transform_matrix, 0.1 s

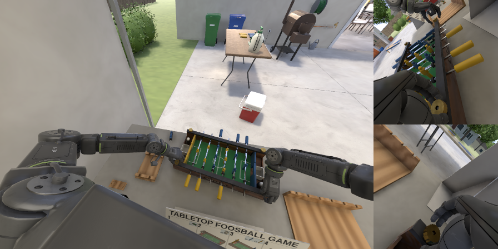R 399 -261 100, -1 1 -100, -99 -16 1, 39, tips 13 13 104, 20 64 105, 5 65 105, -8 34 55, -19 34 49. L 385 190 101, 0 0 -100, -41 91 0, 18, tips 13 -25 104, 20 -54 105, 6 -56 105, -8 -36 47, -18 -35 43. Base. Camera 127 29 746, 62 24 -75, 36 -93 0
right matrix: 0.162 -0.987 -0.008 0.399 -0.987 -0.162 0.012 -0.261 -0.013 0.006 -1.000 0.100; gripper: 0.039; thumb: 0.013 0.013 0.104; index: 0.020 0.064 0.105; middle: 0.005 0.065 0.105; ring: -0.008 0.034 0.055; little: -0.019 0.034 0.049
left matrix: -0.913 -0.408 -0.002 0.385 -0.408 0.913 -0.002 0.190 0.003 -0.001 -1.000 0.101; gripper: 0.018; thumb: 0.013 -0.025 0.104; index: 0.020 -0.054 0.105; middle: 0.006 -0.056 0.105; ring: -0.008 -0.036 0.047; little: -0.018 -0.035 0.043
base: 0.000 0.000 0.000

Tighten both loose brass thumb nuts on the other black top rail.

right matrix: 0.170 -0.985 -0.008 0.399 -0.985 -0.170 0.007 -0.261 -0.008 0.007 -1.000 0.100; thumb: 0.012 0.014 0.104; index: 0.020 0.065 0.105; middle: 0.005 0.066 0.105; ring: -0.008 0.034 0.056; little: -0.018 0.033 0.049
left matrix: -0.913 -0.409 -0.002 0.385 -0.409 0.913 -0.001 0.190 0.003 0.000 -1.000 0.101; gripper: 0.003; thumb: 0.014 -0.038 0.100; index: 0.019 -0.048 0.103; middle: 0.005 -0.050 0.103
